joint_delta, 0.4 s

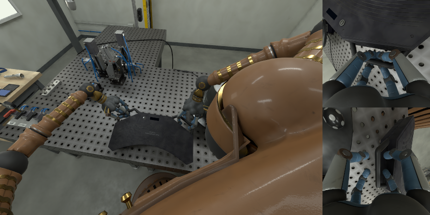R joints 91 107 -132 134 -80 45 137, 313 -414 140, -14 32 -93, 42 87 24, 67, tips 0 -42 179, 43 0 179, 0 45 179, -42 0 179. L joints 21 63 -87 82 98 -78 -5, 607 -118 132, -38 -45 -81, -54 82 -21, 2, tips 0 11 177, 9 1 179, 0 -11 179, -7 0 177. Torso joints 460. Camera 97 -47 845, 48 -34 -81, -58 -81 0

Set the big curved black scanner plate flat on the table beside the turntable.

R517535550507570526456507t500500500i500500500m501505502r500500500 L482502501489500498513498t500474481i459500464m500543463r538501467
